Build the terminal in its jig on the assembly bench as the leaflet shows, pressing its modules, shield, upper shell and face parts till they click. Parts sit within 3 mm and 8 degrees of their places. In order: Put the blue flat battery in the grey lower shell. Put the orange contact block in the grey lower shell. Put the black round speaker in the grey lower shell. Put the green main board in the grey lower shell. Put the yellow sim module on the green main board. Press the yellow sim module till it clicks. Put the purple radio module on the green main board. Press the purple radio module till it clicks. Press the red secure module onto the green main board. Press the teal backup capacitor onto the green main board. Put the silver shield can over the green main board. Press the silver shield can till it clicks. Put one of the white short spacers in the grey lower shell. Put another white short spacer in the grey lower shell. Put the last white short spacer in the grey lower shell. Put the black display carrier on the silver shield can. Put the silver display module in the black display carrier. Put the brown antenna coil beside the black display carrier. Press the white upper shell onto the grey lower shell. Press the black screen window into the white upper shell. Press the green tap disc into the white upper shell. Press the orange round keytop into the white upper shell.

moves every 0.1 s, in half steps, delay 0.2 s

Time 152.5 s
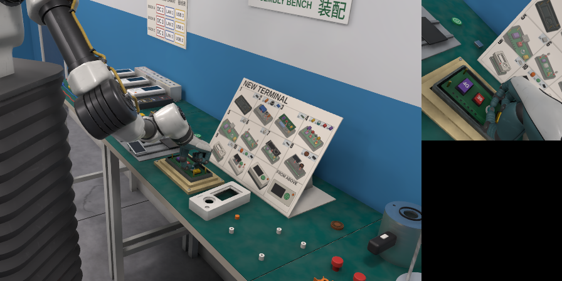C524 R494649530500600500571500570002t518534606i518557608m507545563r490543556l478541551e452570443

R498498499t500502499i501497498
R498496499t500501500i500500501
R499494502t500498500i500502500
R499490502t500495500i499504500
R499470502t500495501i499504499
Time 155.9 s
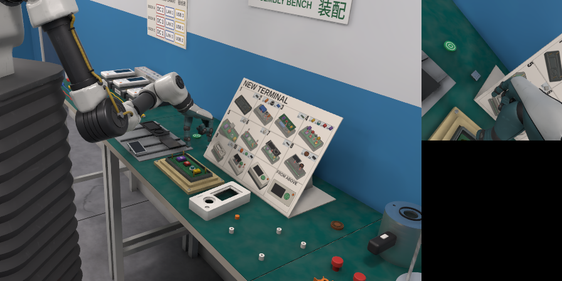C524 R498637563512598483578501562046t515505625i515589626m506543574r490540566l479539559e439591483

R544520562483508485500t500509500i500489500
R544528538486508487500t500504499i500495499m500500499
R527536519t500499500i500497500m500501500
R510538502t500499500i500497500m500501500
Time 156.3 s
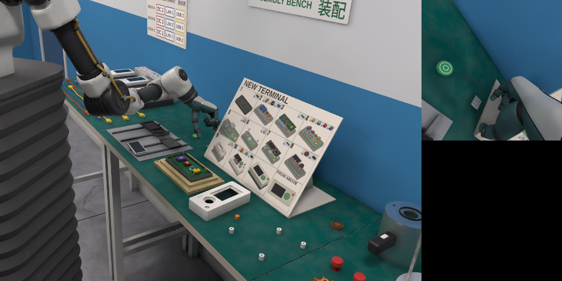C524 R505640582519593469583502556028t515517625i515577626m506543574r490541566l478539560e435587514

R501522494t500510499i501487498m500500499r500500498l501500498
Rt500502500i500497500m500499500r500499500l501500500
R499496497501500498500t500501500i500502500
Ri499506501m500500501r500500501l500500501
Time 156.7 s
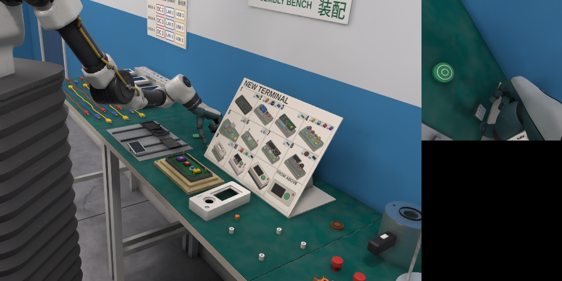C524 R509647585521591465584501555023t515520624i516571625m506544574r490541566l479539559e436583522

hold
hold
hold
R500496496
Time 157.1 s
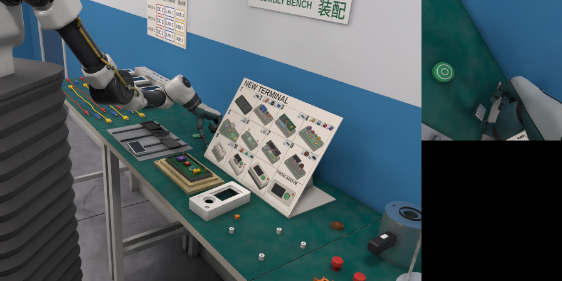C524 R509647585522591466584501555022t515521624i515573626m506543574r490540566l479539560e436583522

hold
R498496495
hold
hold
hold
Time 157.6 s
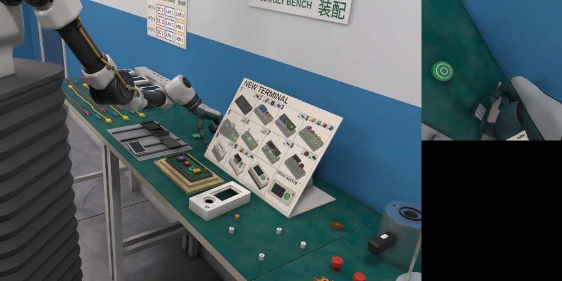C524 R509647584522591466584501555022t515521624i515573626m506543574r490540566l479539560e436584521

R496504498
R495514497501500498500
R494520499
R496518498
R498508499
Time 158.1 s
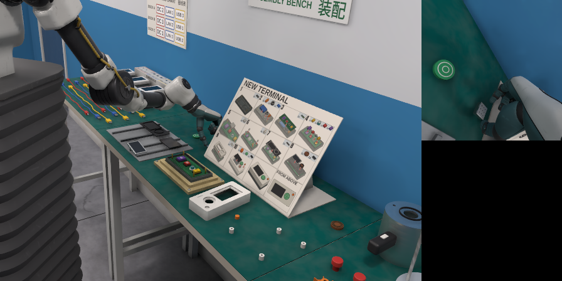C524 R509649584522591466584500555023t515521624i515573626m506543574r490540566l479539560e436584521

R498502499t500505500i500494500
hold
R496498498i500494500
R496498498t500504500i500494500
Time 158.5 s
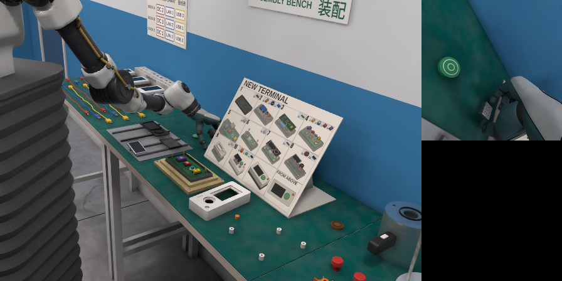C524 R509652584522591466584500555021t515522624i515572626m506543574r490540566l479539560e436583522

Ri500494500
Rt500503500i500494499
R498496499t500501500i500496499
Rt500506499i501493498m500500498r500500498l500500499
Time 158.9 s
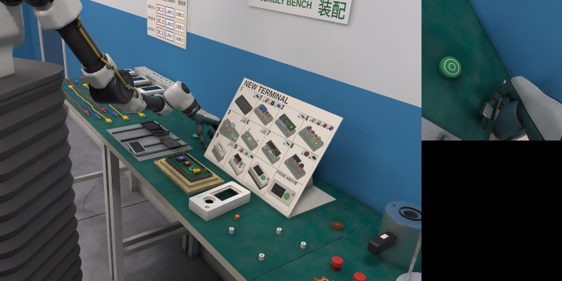C524 R508652584522591466584500555013t515526624i515565626m506543574r490540566l479539560e436583522

R498492499t501511497i502490497m500500497r500500497l500500497
R498488499t501512497i502489497m500500497l501500497
R496474498t501513497i502488497m500500497r500500497
R494454495m500500497r500500497l501501498
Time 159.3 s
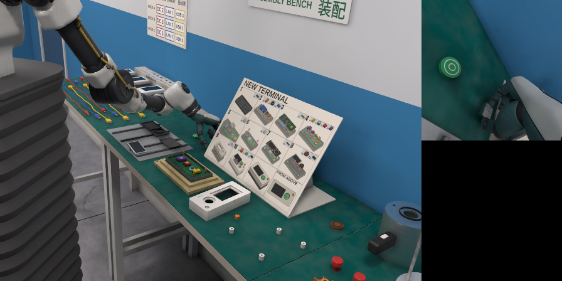C524 R508652584522591466584500555012t515526624i516563625m506544573r490540564l479539558e436583523

R480444482m500500497l500500498
R457448458m500500497r500500497l500500498
R441456436i501488496m500500497l500500498
R442464412m500500497r500501497l500501498
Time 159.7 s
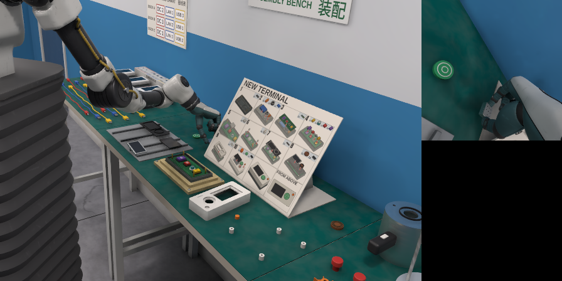C524 R507644583523591466584499555011t515527624i516563626m506544569r490540561l479540555e435586518

R453474392500498500500
R461482379t501512497m500500497l500501498
R466482377m500501498r499501498
R467484379
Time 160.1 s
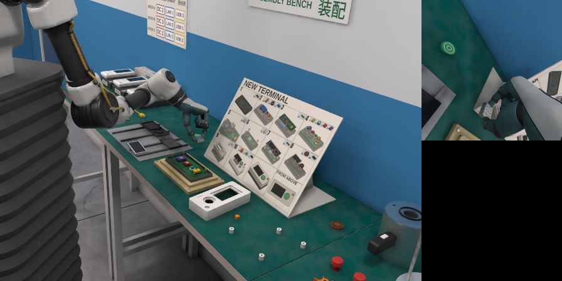C524 R496637566523592467583499555011t515527624i515563626m506544565r491541558l479540553e429593497

R472490393497498501500
R481508427m500501499r500502499l500501499
R489524462
R497520488
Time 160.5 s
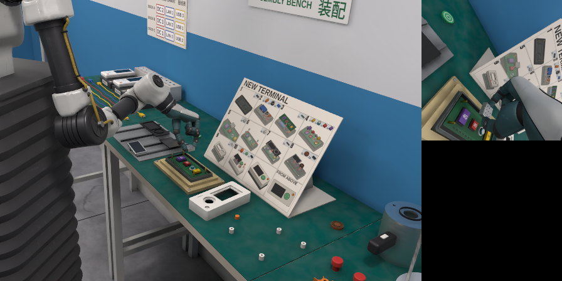C524 R490635542523592467583499556012t515527624i515563625m506545563r490542556l478541551e429592470

hold
hold
hold
R497498501
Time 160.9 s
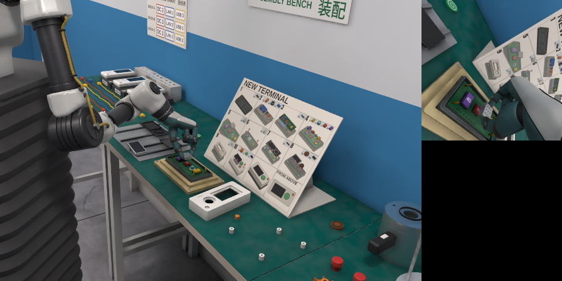C524 R489638537523591467582500557012t515527624i515563625m506546563r490543556l478542551e429591464

hold
R498508504i501495499
R502524505
R497492501t499496503i499505503m500498512r500497510l501497509
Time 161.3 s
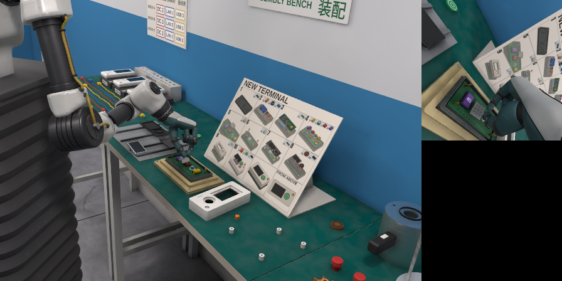C524 R489638537523591466583500556000t516538622i517552622m506545562r490543556l478542551e429591465

R496478498t499497503i499504503
Rt499499502i499503502
Rt500504501i500497501r500500503
Rt500506500i500496500
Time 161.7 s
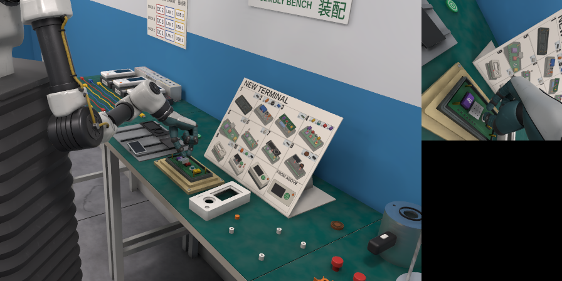C524 R489638537523591467583500556000t515535624i516556625m507543572r490540563l479539557e429591465

R497498503504500500500t500491500i499509500
R487500505516498499500t500485499i499519500
R480504506525496498500t500485500i499516500
R478504505529496498500
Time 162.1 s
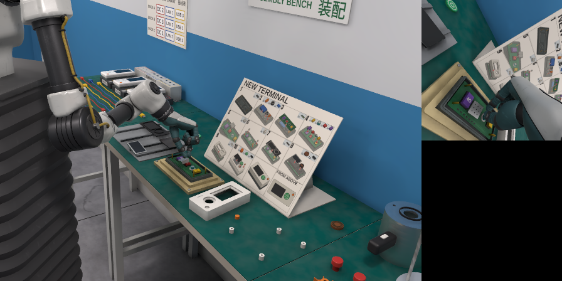C524 R489638537523592467583499556000t515538625i516554626m506543574r490540566l479539560e429591464

R485506504528498497500t500497500
R492510503516498499500
R499514502
R504516502
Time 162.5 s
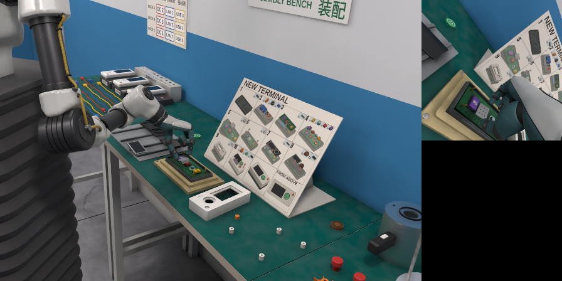C524 R485640539525596486581488557019t515523625i515570626m507543574r490540566l479539560e426589456

R504512500
R502506501
R500504500t500505500i500494500
hold
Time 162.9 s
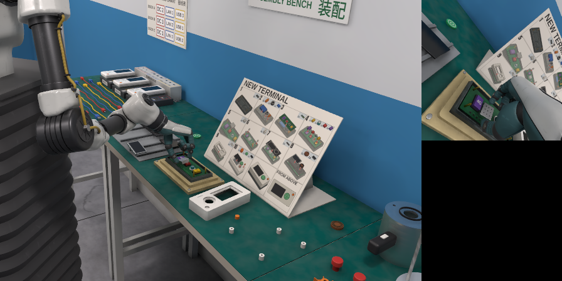C524 R486643539525596488581486557019t515523624i515570626m507543574r490540566l479539560e426589456

Rt500505500i500493499
R499498502t500504500i501493499
Rt500503499i500494499
Rt500508498i501491498m500500497r500500498l500500498
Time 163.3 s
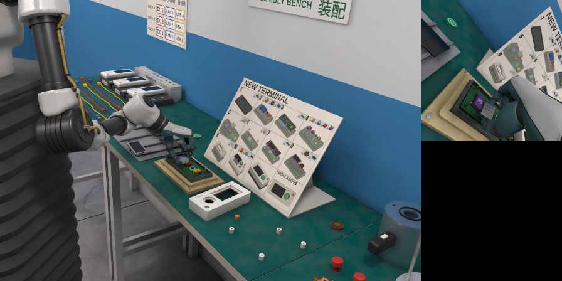C524 R486644538525596488581486557013t515527624i515566626m507543574r490540566l479539560e426589456

Rt501512496i502488496r500500497l501500497
Rt501512497m500500497
Rt501513497i502488497m500500497r500500497l501501497
R498498504m500500497r500500497
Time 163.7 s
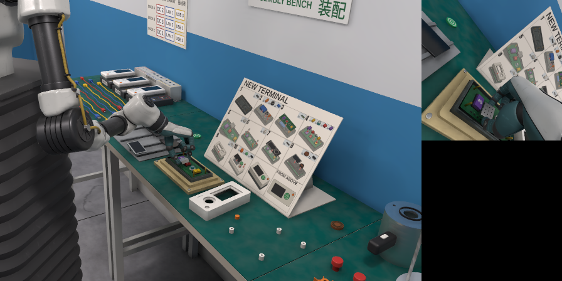C524 R486644538525596488581486557011t515527624i515563626m507544572r490540564l479539558e426589456

R497498505m500500497l500500498
Rt501512497m500500497r500500497l500500498
hold
Ri501487496m500500497r500501497l500501498
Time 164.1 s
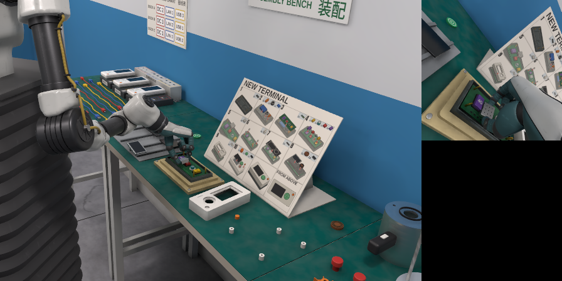C524 R486644539525596488581486557011t515528624i516564626m507544569r490540561l479540555e426589456

hold
Rm500500497r500501498l500501498
R499494502
R499490502
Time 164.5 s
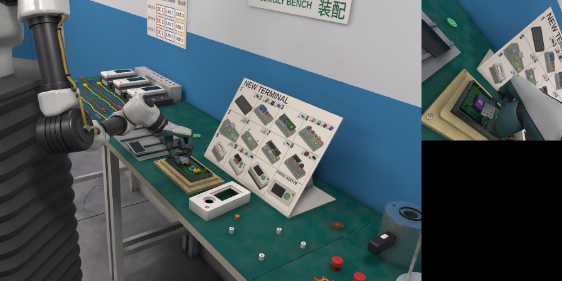C524 R486644539525596488581486557011t515528624i515564626m507544565r490541558l479540552e426589456

R503484499507500510500m500501499r499501499l500501499
R509480495512500523500
R517484492514500531500
R519490491514500531500
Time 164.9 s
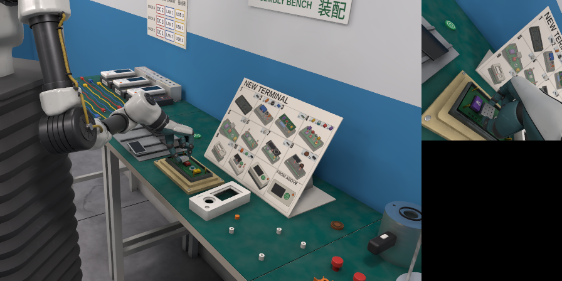C524 R486642539521597491581488557011t515528624i515564626m507544563r490542556l478542551e428588455

R517494492511500525500
R509494495507500514500
R503496497504500506500
R500496500
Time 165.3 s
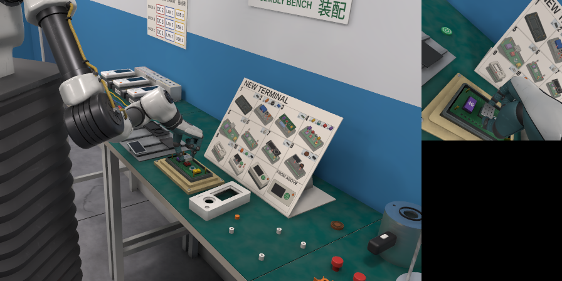C524 R490641537502600499582499557011t515528624i515564626m507545563r490542556l478542551e444578448

hold
hold
hold
R501510503500502500500
R501518503499504502500
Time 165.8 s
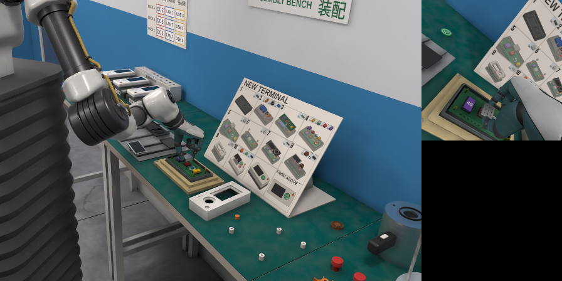C524 R490640537500600501583500556011t515528624i515564626m507545563r490542556l478542551e447575446

R498518504
R498510504
hold
hold
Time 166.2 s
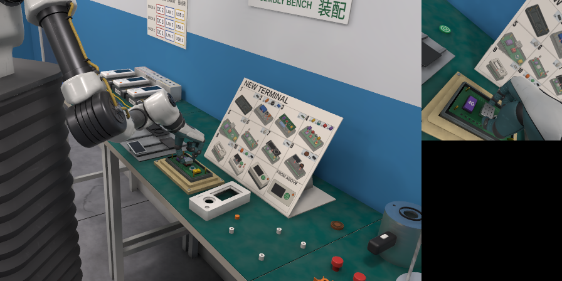C524 R490643537499600500584501555011t515528624i515564626m507545563r490542556l478542551e445578448

hold
R497498501499500497500
R497500501
R497506501
R497510503
